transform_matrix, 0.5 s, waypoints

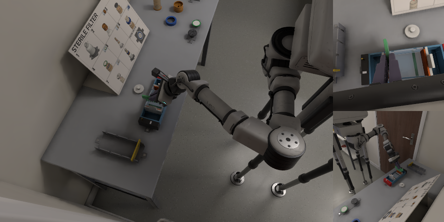R 671 187 911, 63 5 -77, 9 -100 0, 5. Base. Camera 424 632 1778, 18 -41 -89, -95 -32 -4
matrix: 0.769 0.088 0.634 0.671 0.070 -0.996 0.053 0.187 0.636 0.004 -0.772 0.911; gripper: 0.005
base: 0.000 0.000 0.000

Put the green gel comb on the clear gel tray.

matrix: 0.772 0.012 0.635 0.669 0.012 -1.000 0.004 0.181 0.635 0.005 -0.772 0.900; gripper: 0.000
